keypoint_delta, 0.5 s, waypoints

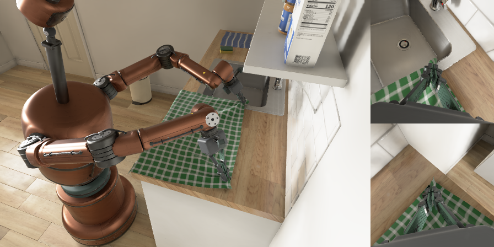R 147 767 540, 34 85 -40, -77 0 -64, 2. L 308 768 1041, 51 82 25, 44 0 -90, 2. Camera 1721, -1 67 74, 100 1 0

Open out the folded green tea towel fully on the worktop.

R530514490499499498507499504 L541509489503499494499499503
